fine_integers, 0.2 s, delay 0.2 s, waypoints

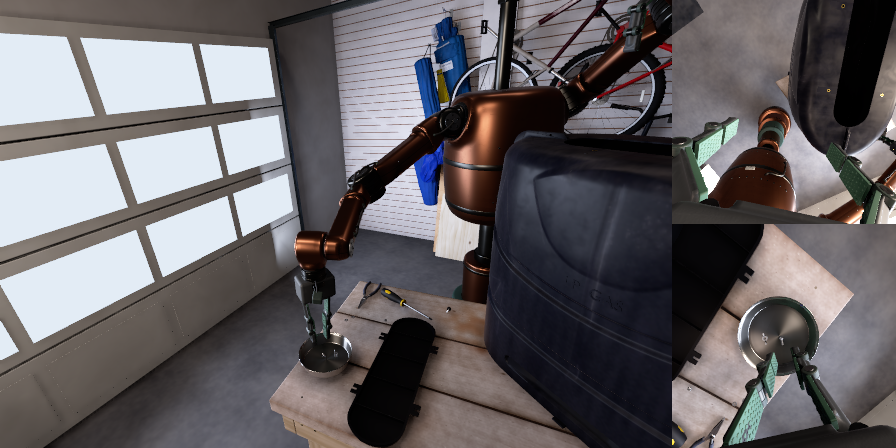R 414 -813 1037, 2 -4 -100, 22 -97 4, 27. L 511 -16 1671, 0 0 -100, 0 -100 0, 138. Camera 1146 -848 1656, -91 14 -38, 19 98 -10
41379,-81278,103750,30809,3494,229,2699,51084,-1563,167116,-31414,-15,23,13800

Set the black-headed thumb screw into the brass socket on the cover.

40770,-79563,104933,28559,7183,-56,2701,51046,-1490,167119,-31413,-20,5,13798
